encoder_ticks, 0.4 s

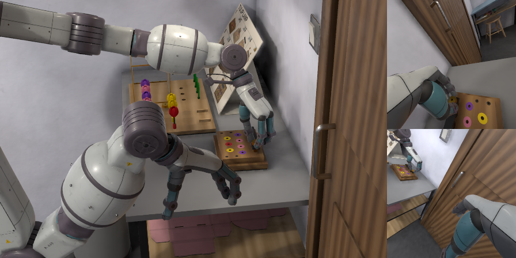R joints 20 0 31 137 15 -112 -22, 469 -376 258, 0 0 -100, 100 0 0, 119, tips 21 -13 152, 30 130 154, 6 130 155. L joints 74 18 -73 43 99 -55 -61, 862 59 81, 1 0 -100, -31 95 0, 13, tips 23 -40 153, 35 -75 155, 9 -72 154. Torso joints 554. Base. Camera 8 -1395 1068, 36 80 -49, 90 -42 -3
2270,2047,2399,3608,2216,773,1794,119,21,-13,152,30,130,154,6,130,155,2892,2247,1216,2541,3173,1424,1354,13,23,-40,153,35,-75,155,9,-72,154,554,0,0,2048

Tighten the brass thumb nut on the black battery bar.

2270,2046,2399,3608,2216,773,1794,119,21,-13,152,30,130,154,6,130,155,2914,2171,1249,2380,3217,1305,1139,0,20,-54,149,32,-67,152,9,-66,151,554,0,0,2048
